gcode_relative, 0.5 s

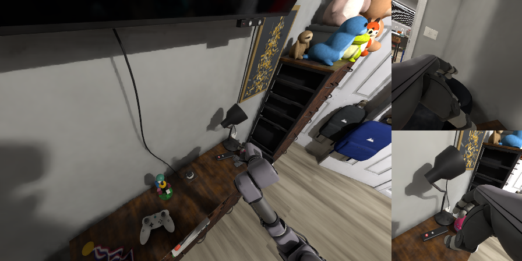R 453 -412 1193, 47 -1 -88, 46 -85 26, 47, tips 15 16 124, 23 78 125, 5 78 125, -11 40 66, -27 38 59. L 280 369 1049, 88 25 -40, 11 -94 -32, 96, tips 15 12 123, 26 -105 124, 5 -106 125, -16 -106 122, -40 -102 103. Base. Head -30 44. Camera 231 -41 1718, 62 -36 -69, -50 -87 0

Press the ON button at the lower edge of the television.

T1 G91 G1 X24.1 Y-29.1 Z110.1 A-0.1 B-11.5 C-5.4 S47.1
